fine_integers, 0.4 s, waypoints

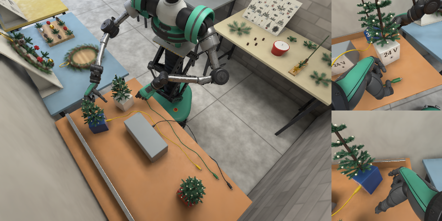R 674 -77 844, 23 71 -66, 95 -31 -1, 71, tips 15 -12 123, 15 106 124, 6 43 74, -10 41 66, -21 39 59. L 423 71 824, -10 -44 -89, -99 17 2, 14, tips 18 -27 106, 17 -68 108, 6 -43 74, -10 -40 66, -21 -39 60. Base. Camera 890 621 1776, -42 -31 -85, -62 78 2
67437,-7660,84405,-20140,-14627,-9036,7118,1486,-1174,12314,1515,10557,12373,648,4331,7433,-1026,4077,6616,-2127,3938,5921,42334,7109,82438,17790,-20904,3943,1411,1753,-2654,10648,1724,-6781,10753,606,-4348,7426,-1007,-3998,6575,-2124,-3857,6032,0,0,0

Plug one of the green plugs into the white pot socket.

67280,-7785,84405,-20134,-14635,-9032,7075,1477,-1191,12338,1489,10529,12359,569,4335,7430,-1028,4074,6617,-2092,3944,5933,41677,6329,81838,17337,-21349,4095,1486,1783,-2621,10667,1652,-6723,10779,603,-4350,7419,-1015,-3999,6577,-2066,-3859,6078,37,-40,5
